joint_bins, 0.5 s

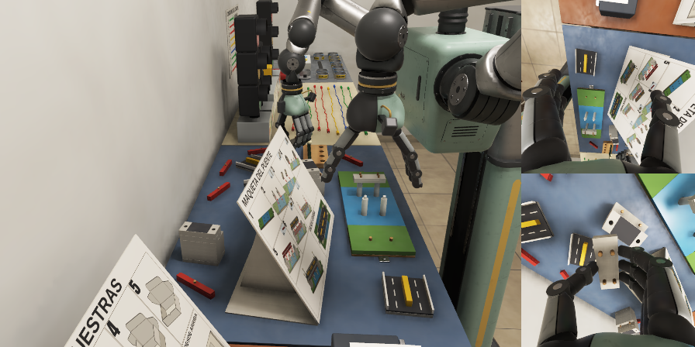R joints 125 31 -115 124 -69 22 46, 434 -127 171, -1 0 -100, -70 71 1, 27, tips 0 -23 145, 23 21 147, 0 22 146, -23 22 147. L joints 13 134 4 129 -72 44 -53, 345 404 308, -1 0 -100, 100 -9 -1, 126, tips 0 76 145, 23 -74 147, 0 -74 147, -23 -74 147. Torso joints 630. Base. Camera 542 1082 636, -1 -90 -43, -100 2 -3

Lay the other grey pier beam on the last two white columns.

126 126 126 122 128 128 123 25 128 128 128 128 128 128 128 128 128 128 128 128 118 129 131 123 131 127 128 255 128 128 128 128 128 128 128 128 128 128 128 128 128 37 128 128
